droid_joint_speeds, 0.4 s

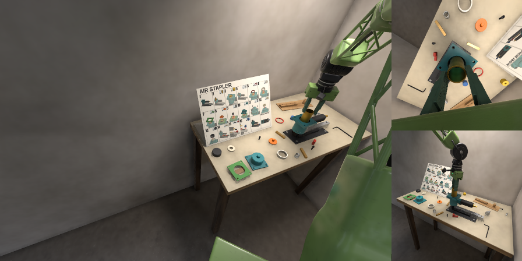R joints 2 33 101 0 48 -6, 828 -23 171, -4 0 -100, -7 100 0, 38. Torso joints 588. Base. Head 23 45. Camera 15 227 692, 65 28 -71, 40 -92 0

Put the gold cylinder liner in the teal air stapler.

[0.00, 0.04, 0.04, 0.00, -0.08, 0.00, 0.73, 0.000, 0.000, 0.000, 0.000, 0.00, 0.00]
